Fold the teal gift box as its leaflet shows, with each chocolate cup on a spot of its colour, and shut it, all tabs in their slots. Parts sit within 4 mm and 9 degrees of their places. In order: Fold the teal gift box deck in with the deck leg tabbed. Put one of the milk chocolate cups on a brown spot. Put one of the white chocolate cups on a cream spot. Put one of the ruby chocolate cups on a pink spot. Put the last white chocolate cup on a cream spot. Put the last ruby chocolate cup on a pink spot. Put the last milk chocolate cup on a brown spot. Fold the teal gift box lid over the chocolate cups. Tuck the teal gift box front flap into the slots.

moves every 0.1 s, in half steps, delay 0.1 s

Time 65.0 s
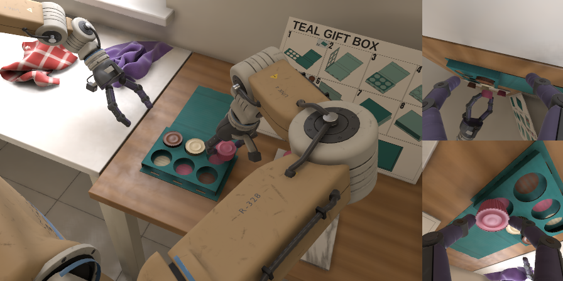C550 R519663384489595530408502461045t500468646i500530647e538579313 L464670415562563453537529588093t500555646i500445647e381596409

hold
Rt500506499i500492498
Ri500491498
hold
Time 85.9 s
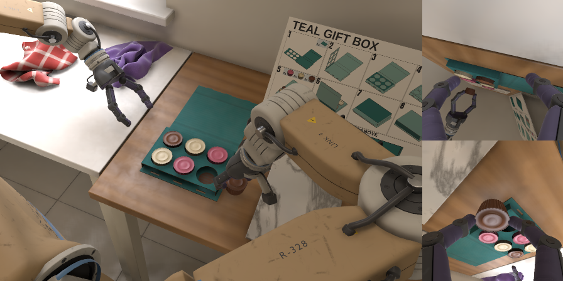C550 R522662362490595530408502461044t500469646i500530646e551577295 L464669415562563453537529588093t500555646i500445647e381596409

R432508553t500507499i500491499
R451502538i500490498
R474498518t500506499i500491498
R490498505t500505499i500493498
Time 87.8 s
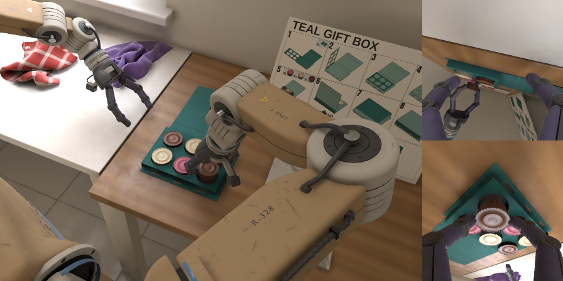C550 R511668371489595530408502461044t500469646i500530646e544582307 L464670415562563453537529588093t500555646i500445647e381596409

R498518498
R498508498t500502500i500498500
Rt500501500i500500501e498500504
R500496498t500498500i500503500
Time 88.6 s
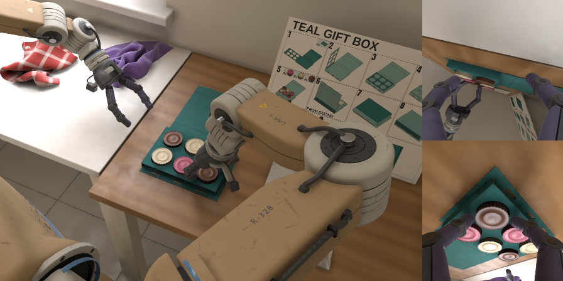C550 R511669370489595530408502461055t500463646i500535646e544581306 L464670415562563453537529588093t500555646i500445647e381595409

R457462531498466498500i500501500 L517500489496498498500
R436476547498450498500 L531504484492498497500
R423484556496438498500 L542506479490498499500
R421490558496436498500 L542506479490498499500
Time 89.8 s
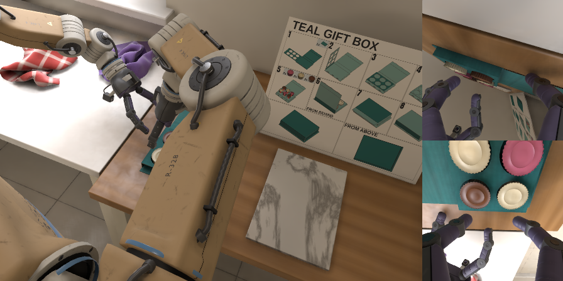C550 R482662391476596511463502407057t500463646i500536646e511577330 L476672410564558449536536586093t500555646i500445647e391603405

R500498496500500500500 L498498496
Rt500499500i500501500
Rt500490501i500510501 Lt500501499
Rt500466498i500532499
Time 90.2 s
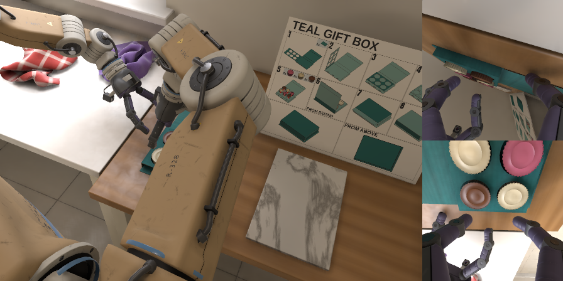C550 R482662391476596511463502407058t500462646i500537646e510578330 L476672410564558449536536586093t500555646i500445647e391603405

Rt500450489i500552490
Rt500450481i500552483
Ri500536482 Lt500502500
Rt500485489
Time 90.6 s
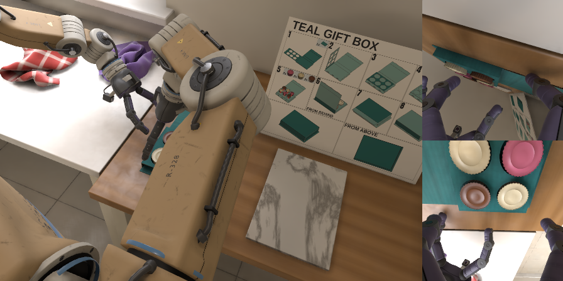C550 R482662391476596511463502407126t500407634i500591637e511577330 L476672410564558449536536586092t500555645i500445647e391603405

Rt500494494
hold
Rt500499498
R500502496t500505504i500494504
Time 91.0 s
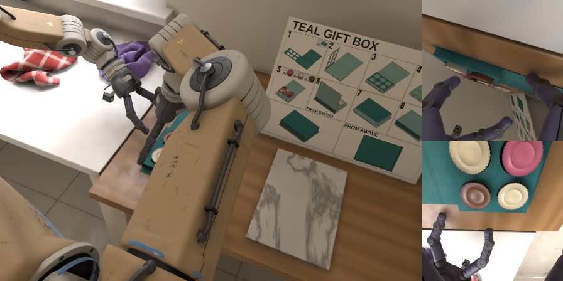C550 R482662391476596511463502407126t500399627i500600630e511577330 L476672410564558449536536586093t500555645i500445647e391603405

R500516494 Lt500502501
R500532494t500511510i500488508 L498498496498498500500
R500544494t500506505i500498501
R500548496t500503502i500496503 L498498496
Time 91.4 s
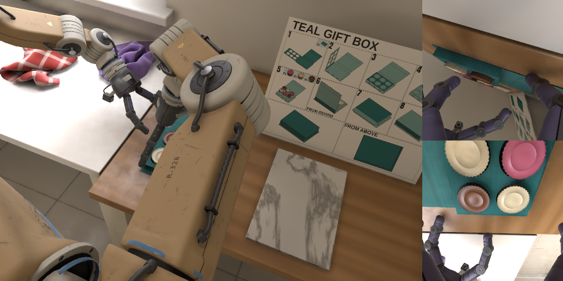C550 R483667391476596511463501407126t500407634i500592635e511581331 L476672410565557449535537586093t500555646i500445647e390603406

R500544496t500506504i500498501
R500536496t500505504i500491506
R498520496
Rt500504503i500493504 Lt500503499
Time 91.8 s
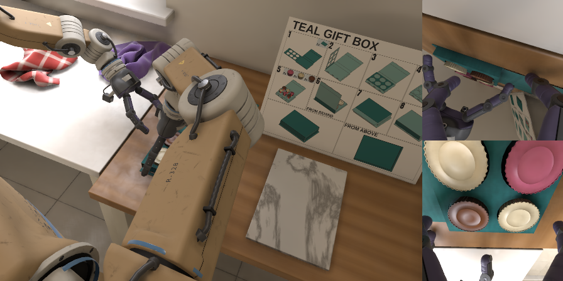C550 R482676391476596511463501407126t500413638i500587639e510587332 L476672410565557449535537586092t500555647i500445647e390603406

R500498496t500501501i500497502
Rt500505502i500493503
Rt500505503i500496503
Ri500496503
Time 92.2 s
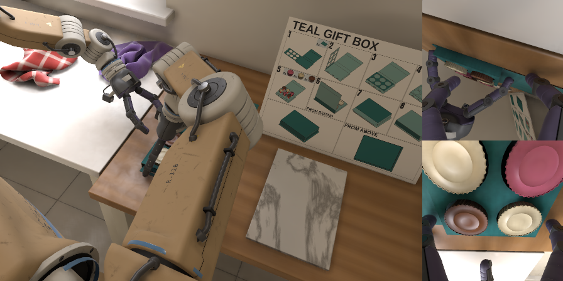C550 R482676391476596511463502407126t500417641i500580642e510587332 L476672410565557449535537586093t500555646i500445647e390603406

Ri500497502
Rt500503502i500494503
Rt500503502i500494502
Rt500504503
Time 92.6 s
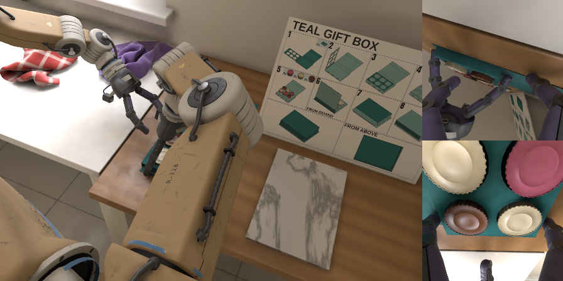C550 R482676391476596511463502407126t500421643i500576646e510587332 L476672410564557449535537586093t500555646i500445647e390603406

Rt500504502i500495501
Rt500505501i500494500
Rt500506501i500494501
Rt500501501i500497501
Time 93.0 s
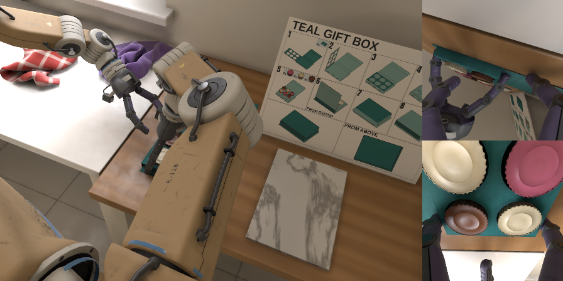C550 R482676391476596511463502407126t500425645i500571646e510587332 L476672410564557449535537586093t500555646i500445647e390603406

Rt500504502i500492503
R500496496502500500500t500508503i500486504
R500494494t500510503i500484504
R500492494504500498500t500511503i500483504
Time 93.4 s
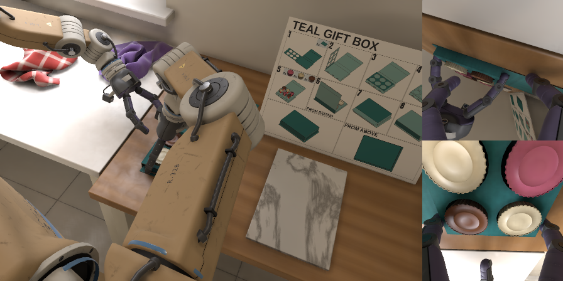C550 R482676391476596512463502407126t500426646i500570646e511587331 L476672410564557449535537586093t500555646i500445647e390603406

R500488496506500498500i500483504
R500486496508500497500t500510503 Lt500503500
R500486494508500497500
R500486494508500497500e511484493
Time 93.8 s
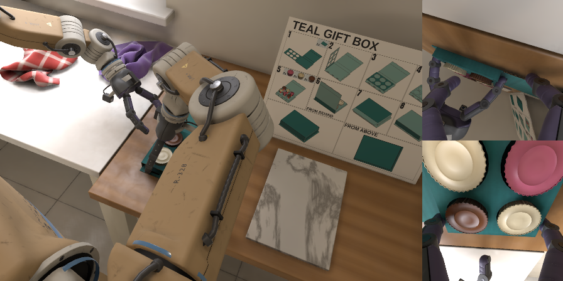C550 R482674391478596517463508407126t500427646i500571646e514585330 L476672410565557449535537586093t500555646i500445647e390603406

R500488494508498497500
R500488494508498497500
R500488494508500497500
hold
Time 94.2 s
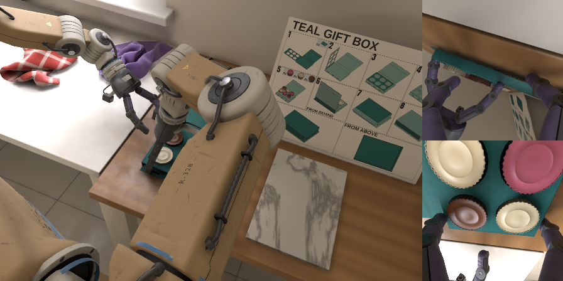C550 R482672390480595522464514408110t500434648i500561649e517582329 L476672410565557449535537586093t500555646i500445647e390603406

Rt500505501i500491501
Rt500506501
Lt500502500
R500498496t500507500i500492500
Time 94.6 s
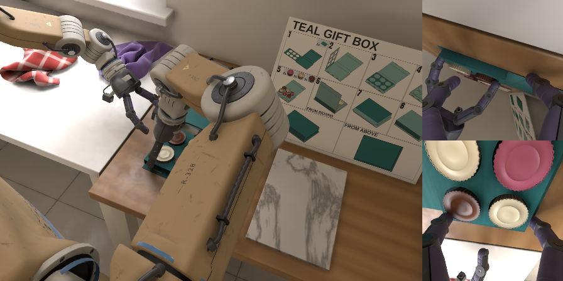C550 R482672390480595523464514408107t500435648i500558649e517581328 L476672410565557449535537586093t500555646i500445647e390603406

Rt500508500i500490500
Rt500509501i500489500
Rt500510501i500488500
hold
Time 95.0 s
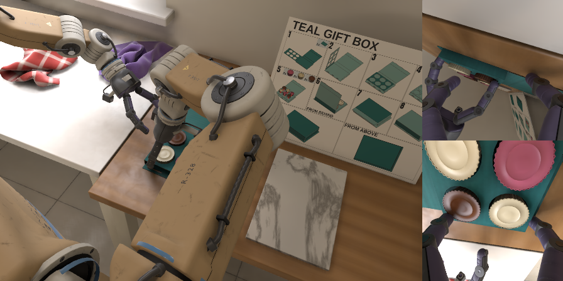C550 R482672390480595523464514408105t500436647i500558648e517581328 L476672410565557449535537586093t500555646i500445647e390603406

Ri500488500
Rt500509501i500487501
Ri500487501
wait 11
Lt500503499
hold
hold
hold
hold
Lt500502500
hold
hold
hold
hold
hold
hold
Lt500502501
hold
hold
Lt500502500
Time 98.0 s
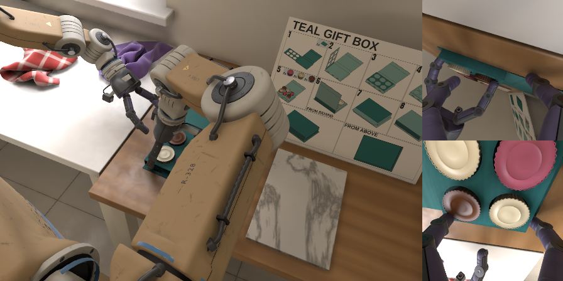C550 R482672390480595523464515408105t500436647i500558647e517581328 L476672410565557449535537586093t500555646i500445647e390603406

hold
Lt500502499
hold
hold
hold
hold
hold
hold
hold
hold
Lt500502500
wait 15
Rt500507501i500490501
Rt500502500i500497500
Rt500499500i500501500
Rt500497500i500503500
Rt500495500i500505500
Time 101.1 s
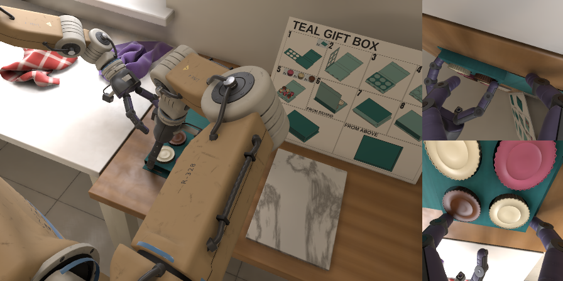C550 R482672390480595523464514408108t500435646i500560647e517581328 L476672410565557449535537586093t500555646i500445647e390603406

Rt500486497i500518497
Rt500479491i500526491
hold
hold
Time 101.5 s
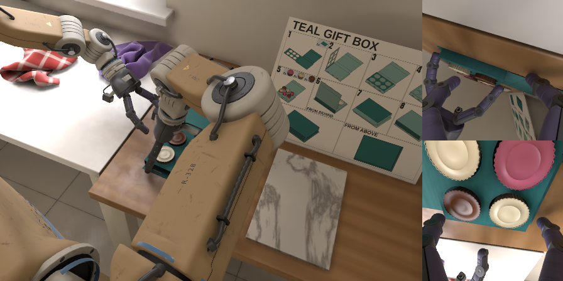C550 R483672390480595523464514408126t500417641i500581643e517581328 L476672410565557449535537586093t500555646i500445647e390603406

Rt500497498
hold
Ri500501499
hold
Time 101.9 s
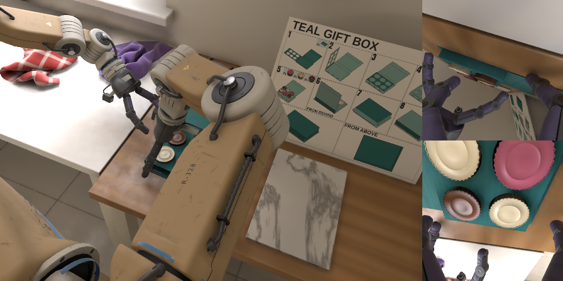C550 R483672390480595523464514408126t500411637i500588638e517581328 L476672410565557449535537586093t500555646i500445647e390603406

hold
R502498500498500502500
R509500507488504505500
R517498513477508510500
R511496511483508509500
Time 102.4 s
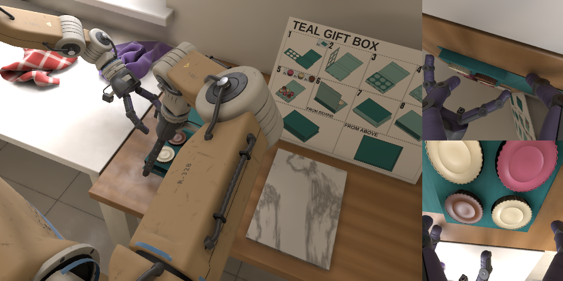C550 R484673392477596515461505408126t500411637i500588638e513583330 L476672410565557449535537586093t500555646i500445647e390603406

hold
hold
hold
hold
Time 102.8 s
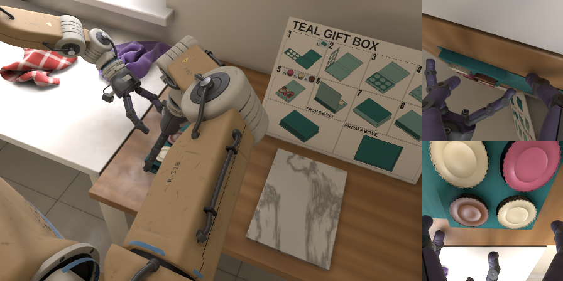C550 R485673392476596513459502409126t500411637i500588638e511584331 L476672410565557449535537586093t500555646i500445647e390603406

R500508496t500506504i500494504
R500518496
R500516496t500506504
Rt500502501i500496502
Rt500505502i500492504
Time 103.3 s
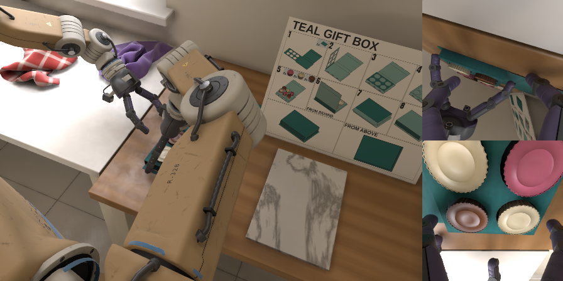C550 R485676392476596513459502409126t500418642i500583641e511586331 L476672410565557449535537586093t500555646i500445647e390603406

Rt500501500i500497501
Rt500503502i500494503
Ri500498502
Rt500503502
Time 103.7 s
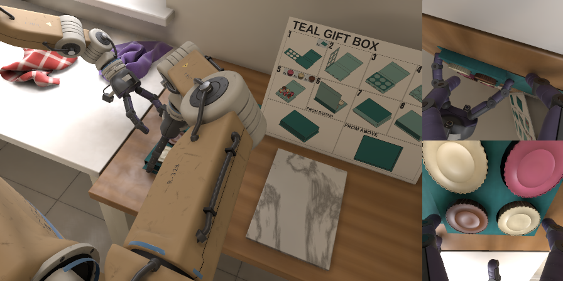C550 R485676392476596513459502409126t500421643i500577644e511586331 L476672410565557449535537586093t500555646i500445647e390603406

Rt500504503i500498502
Rt500505502i500495501
Rt500505501i500494501
Rt500502500
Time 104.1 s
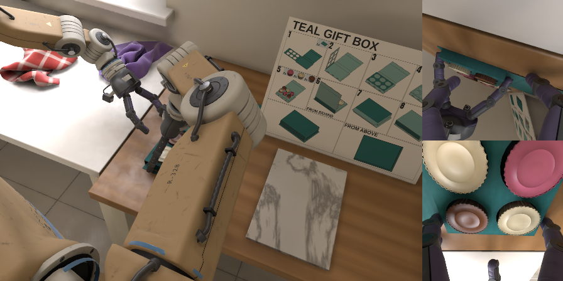C550 R485676392476596513459502409126t500425646i500573646e511586331 L476672410565557449535537586093t500555646i500445647e390603406

Rt500499500
Rt500503502i500494503 Lt500503499
Rt500508503i500488504
Rt500511504i500485504
Lt500502500
hold
Rt500510503i500486503
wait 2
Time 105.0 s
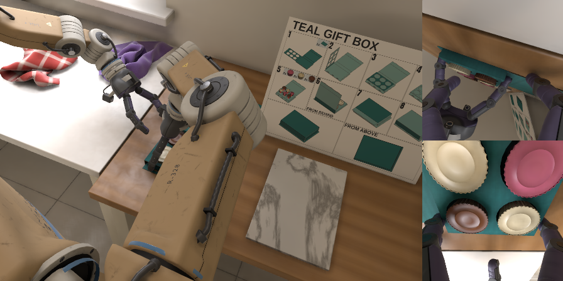C550 R485675392476596513459502409126t500427646i500570647e511586331 L476672410565557449535537586093t500555646i500445647e390603406

hold
R500498496498498500500
hold
R500496496500500500500
R500494496502500500500
R500494496502500498500 Lt500501501
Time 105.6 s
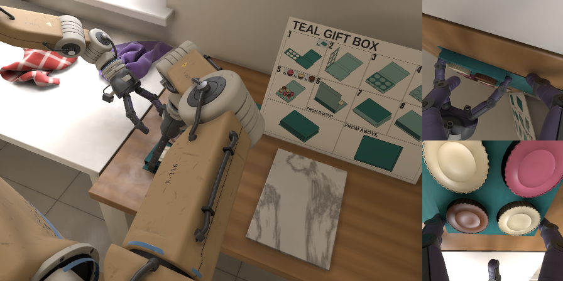C550 R485675392476596513459502409126t500427646i500570647e511586331 L476672410565557449535537586093t500555646i500445647e390603406

R500492494502500498500
R498490494504500498500
R498488494506498498500 Lt500502500
R495490492506498498500
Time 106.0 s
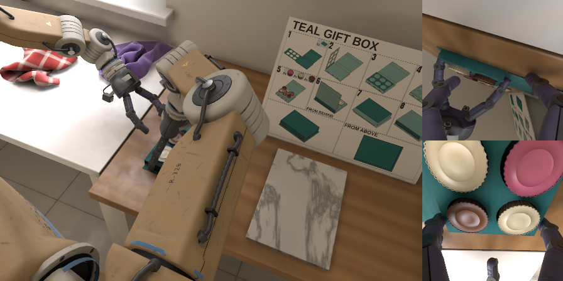C550 R485674392477596515460505409126t500427646i500570647e513585331 L475672410565557449535537586093t500555647i500445647e390603406

R495490492506498496500 Lt500502499
R495490490506496496500
R493488489508496497500
R493490487508496497500t500508502i500487502
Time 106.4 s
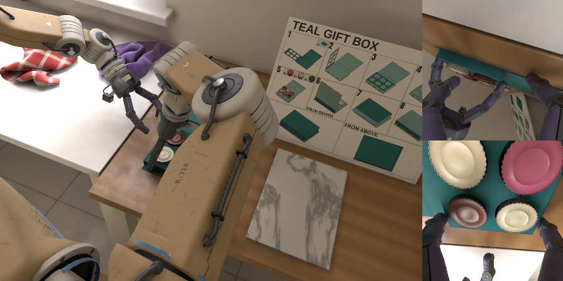C550 R483673391479596519462510408115t500432648i500564649e516582329 L476672410565557449535537586093t500555646i500445647e390603406

R493492489506496498500t500506501i500491501
Rt500506501
R498494496t500507500i500493500
Rt500508500i500492500
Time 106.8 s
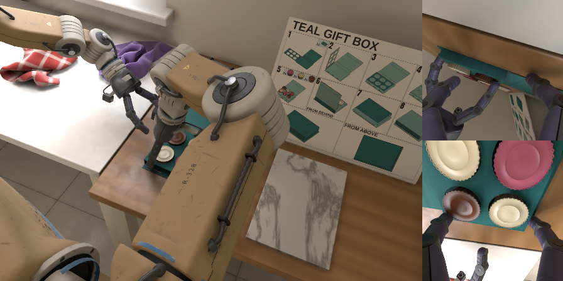C550 R482672390480595523464514408107t500435648i500558649e517581328 L476672410565557449535537586093t500555646i500445647e390603406

Ri500491500
Rt500509501i500489500
Rt500509501i500488500
Rt500509501i500487500
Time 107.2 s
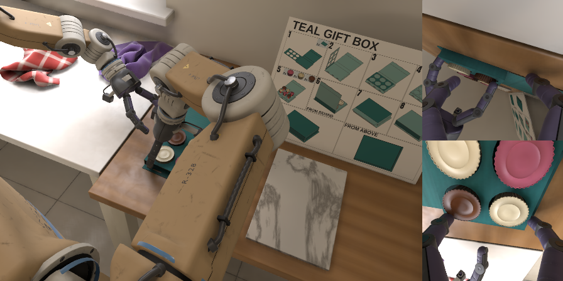C550 R482672390480595522464514408105t500437647i500558648e517581328 L476672410565557449535537586093t500555646i500445647e390603406

Rt500508501i500490501
Rt500503501i500496501
Rt500499500i500501500
Rt500497500i500503500
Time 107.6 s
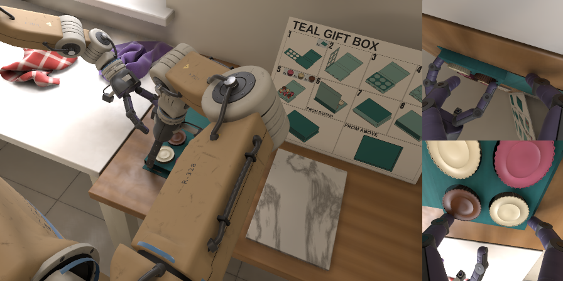C550 R482672390480595522464514408106t500436647i500559648e517581328 L476672410565557449535537586093t500555646i500445647e390603406

Rt500495500i500505501
Rt500486497i500517497
Rt500478491i500525491
Ri500521490
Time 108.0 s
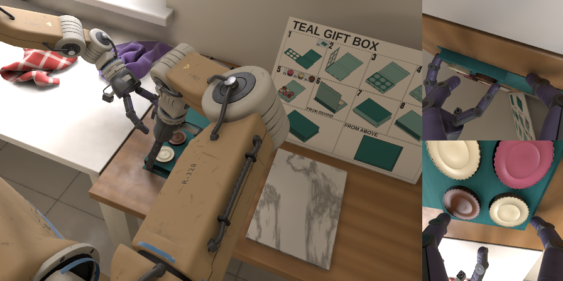C550 R482672390480595522464514408126t500425645i500570647e517581328 L476672410565557449535537586093t500555646i500445647e390603406

Rt500490494
Rt500496497
hold
Rt500501500
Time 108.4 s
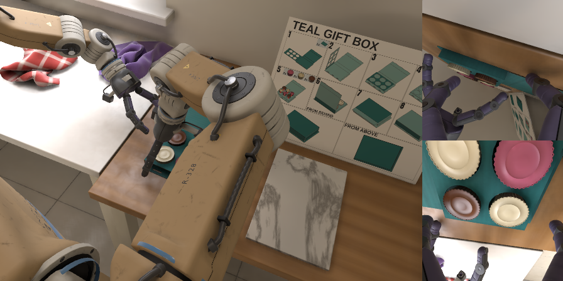C550 R482672390480595522464514408126t500410637i500587638e517581328 L476672410565557449535537586093t500555646i500445647e390603406

Ri500501500 Lt500502501
hold
R502498498
R508504505492504503500 Lt500502500
R513510511483508507500t500504503i500496503
R513514511483508507500t500504502i500494503 Lt500502499
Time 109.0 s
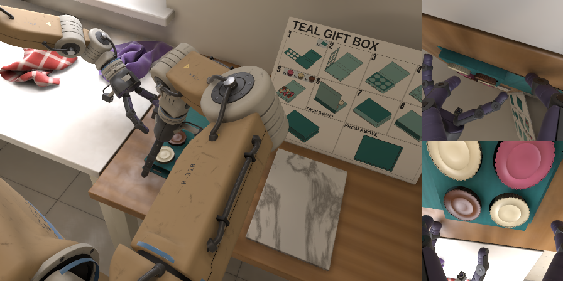C550 R483673391479596519462510408126t500412638i500588638e514583330 L475672410565557449535537586093t500555647i500445647e390603406

R507518507488504505500t500503502i500496502
hold
R500504498
R500498496
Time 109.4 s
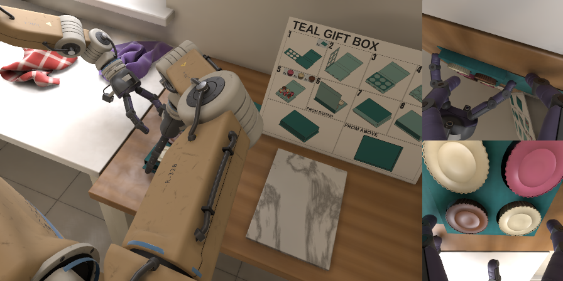C550 R485676393476596512460501409126t500416640i500583641e510587332 L476672410565557449535537586093t500555646i500445647e390603406

hold
Rt500504502i500497502
Rt500504503
Rt500508505i500493505
